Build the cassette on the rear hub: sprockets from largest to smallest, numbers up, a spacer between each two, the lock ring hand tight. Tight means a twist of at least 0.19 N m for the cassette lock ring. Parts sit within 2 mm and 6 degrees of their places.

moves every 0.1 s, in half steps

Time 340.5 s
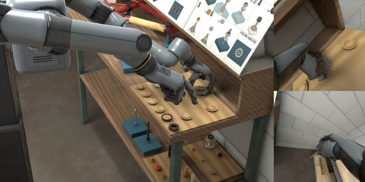C534 R523681510509600498599491489000t535577595i530610621m506540565r487538560e420603476 L566762654500600499403500477062t517494624i527415625m506416625r487459559e461687677

L492484503500498500500
L488484503500496500500
L481488507500492500500
L477492507500490500500
L477494507500490500500
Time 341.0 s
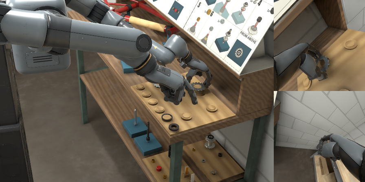C534 R523681510509600498599491489000t535577595i530610621m506540565r487538560e420603476 L562758655500600499404500472062t517494624i527415625m506416625r487459559e457687681

L479496508500490500500
L479498508500492500500
L475500506500492500500
L475498506500490500500
L477500507499490502500t499494500m500503499r500499500
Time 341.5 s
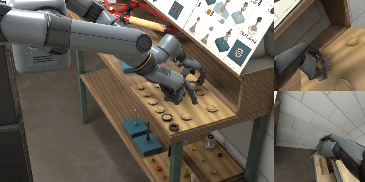C534 R523681510509600498599491489000t535577595i530610621m506540565r487538560e420603476 L557758657501600499407500464062t517494624i527415625m506416625r487459559e452689684

L479500508499490502500e488498512
L477500507500490500500
L475500506500490500500
L475498506500492500500
L476498509500492500500
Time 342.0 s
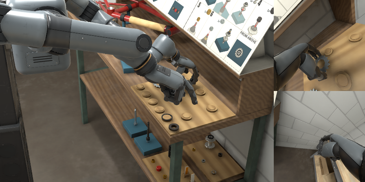C534 R523681510509600498599491489000t535577595i530610621m506540565r487538560e420603477 L550757659500600498411500455062t516494624i527415625m506416624r487458559e447690687

L476498509500490500500
L475498506500490500500
L477500507500490500500
L477500507500490500500
L475500506499492502500t501494500
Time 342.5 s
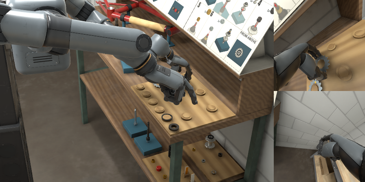C534 R523681510509600498599491489000t535577595i530610621m506540565r487538560e420603476 L543757661501600498415500447062t516494624i527415625m506416624r487458559e442691689

L476500509502492501500
L474502508502490501500
L474500508500490500500
L479500508500492500500
L481500507500494500500
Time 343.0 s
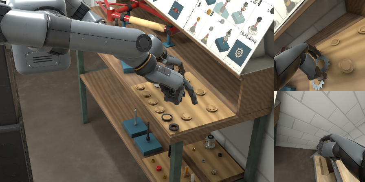C534 R523681510509600498599491489000t535577595i530610621m506540565r487538560e420603477 L537757664501600499420500440062t516494624i527415625m506416624r487458559e437692691

L487500505499494502500
L490500502
L496500500500498500500
hold
hold
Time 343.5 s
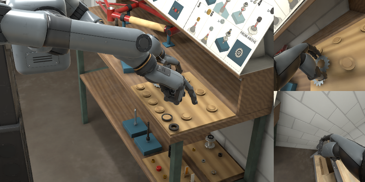C534 R523681510509600498599491489000t535577595i530610621m506540565r487538560e420603477 L534757664501600499422500438062t516494624i527415625m506416624r487458559e436692691

L496498503e502494505
L494496508500498500500
L490494511500494500500
L487492514500494500500
L486490515500494500500
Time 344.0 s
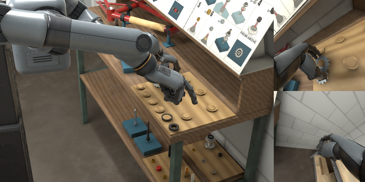C534 R523681510509600498599491489000t535577595i530610621m506540565r487538560e420603477 L532756667501600499424500435062t516494624i527415625m506416624r487458559e434691693

L484490519500492500500
L484490519500492500500
L484488519500492500500
L484488519499492502500
L484488519499492502500
